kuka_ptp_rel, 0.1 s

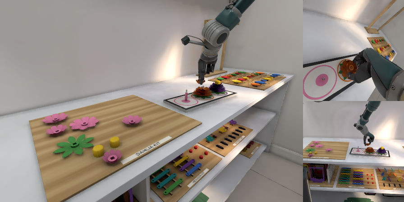R joints 19 95 -70 106 23 -48 126, 324 -554 97, 4 1 -100, 40 -92 1, 22, tips 15 21 124, 15 73 125, 6 44 70, -10 40 63, -21 39 57. Torso joints 810. Base. Camera 100 158 261, 54 -77 -35, -82 -57 -2

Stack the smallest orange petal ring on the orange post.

PTP_REL {A1 -0.26, A2 0.25, A3 -0.43, A4 -0.70, A5 -0.64, A6 1.25, A7 0.54}
GRIP(7.4)
